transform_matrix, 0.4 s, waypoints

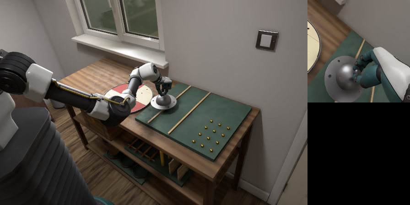R 452 -600 129, 0 0 -100, 78 -63 0, 8, tips 14 33 124, 24 55 125, 6 58 125, -10 43 56, -22 42 51. Base. Camera -532 -626 814, 79 7 -60, 0 -99 -11
matrix: 0.631 0.775 -0.001 0.452 0.775 -0.631 0.002 -0.600 0.001 -0.002 -1.000 0.129; gripper: 0.008; thumb: 0.014 0.033 0.124; index: 0.024 0.055 0.125; middle: 0.006 0.058 0.125; ring: -0.010 0.043 0.056; little: -0.022 0.042 0.051
base: 0.000 0.000 0.000

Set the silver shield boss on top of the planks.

matrix: 0.630 0.777 -0.001 0.537 0.777 -0.630 0.002 -0.468 0.001 -0.003 -1.000 0.129; gripper: 0.000; thumb: 0.014 0.046 0.120; index: 0.023 0.049 0.123; middle: 0.005 0.051 0.122; ring: -0.011 0.043 0.056; little: -0.022 0.042 0.050
